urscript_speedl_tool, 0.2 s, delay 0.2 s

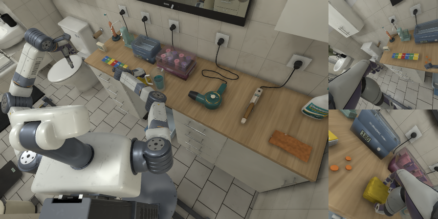R -273 890 803, 19 98 4, 57 -14 81, 33, tips 15 14 124, 15 79 126, 7 44 73, -10 40 65, -21 40 58. L -576 567 706, 0 100 0, 21 0 -98, 96, tips 15 12 123, 21 -106 124, 4 -106 125, -13 -107 122, -28 -104 102. Base. Camera 1756, -11 85 51, 99 13 0

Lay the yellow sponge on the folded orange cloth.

speedl(in_tool([-0.006, 0.006, -0.066, 0.00, 0.00, 0.00]), a=5) # right
rq_move(234) # right
set_thumb([0.002, 0.015, -0.006]) # right
set_index([0.002, -0.015, -0.006]) # right
set_middle([0.000, 0.000, -0.006]) # right
set_ring([0.000, 0.000, -0.006]) # right
set_little([0.004, 0.005, -0.007]) # right
speedl(in_tool([0.000, 0.000, 0.000, 0.00, 0.00, 0.00]), a=5) # left
rq_move(0) # left
set_thumb([0.000, 0.000, 0.000]) # left
set_index([0.000, 0.000, 0.000]) # left
set_middle([0.000, 0.000, 0.000]) # left
set_ring([0.000, 0.000, 0.000]) # left
set_little([0.000, 0.000, 0.000]) # left
set_base([0.000, 0.000, 0.00])
